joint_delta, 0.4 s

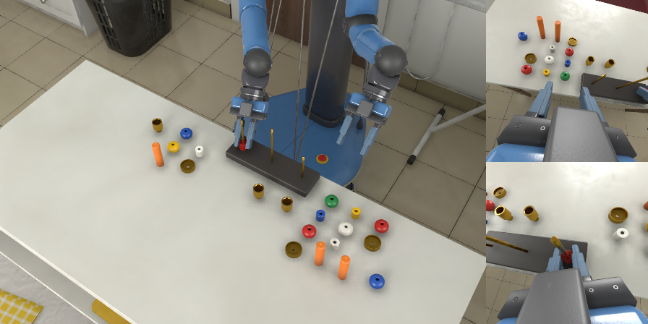R joints -45 20 74 -18 -52 25, 562 184 46, 64 30 -71, 42 -91 0, 22. L joints 46 -4 122 27 -82 -34, 453 459 149, 70 9 -71, 13 -99 0, 54. Torso joints 667. Camera 1275 889 1217, -44 -44 -78, -67 74 -4

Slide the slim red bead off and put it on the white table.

R500500519504482493497
